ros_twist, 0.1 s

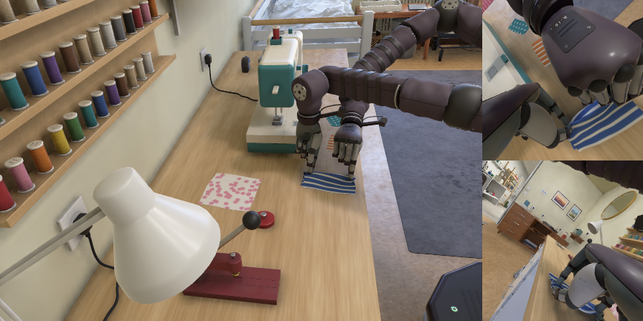R 589 -78 22, 7 54 -84, 10 83 55, 0, tips 15 33 140, 16 47 142, 7 38 67, -9 35 59, -22 35 53. L 701 -92 23, 8 54 -84, 10 83 55, 0, tips 14 -35 140, 15 -48 142, 7 -37 67, -9 -36 59, -23 -35 53. Camera 677 841 674, 20 -81 -55, -98 -19 -8

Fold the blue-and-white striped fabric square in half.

right_twist: {linear: {x: 0.000, y: 0.000, z: 0.000}, angular: {x: 0.00, y: 0.00, z: 0.00}}
right_gripper: {position: 0.007}
right_thumb: {thumb_x: -0.004, thumb_y: -0.042, thumb_z: -0.002}
right_index: {index_x: -0.005, index_y: 0.046, index_z: 0.001}
right_middle: {middle_x: 0.000, middle_y: -0.007, middle_z: 0.025}
right_ring: {ring_x: 0.000, ring_y: -0.011, ring_z: 0.030}
right_little: {little_x: 0.000, little_y: -0.001, little_z: 0.012}
left_twist: {linear: {x: 0.000, y: 0.000, z: 0.000}, angular: {x: 0.00, y: 0.00, z: 0.00}}
left_gripper: {position: 0.006}
left_thumb: {thumb_x: -0.004, thumb_y: 0.044, thumb_z: 0.001}
left_index: {index_x: -0.005, index_y: -0.042, index_z: 0.006}
left_middle: {middle_x: 0.000, middle_y: 0.000, middle_z: 0.000}
left_ring: {ring_x: 0.000, ring_y: 0.011, ring_z: 0.030}
left_little: {little_x: -0.001, little_y: 0.011, little_z: 0.021}
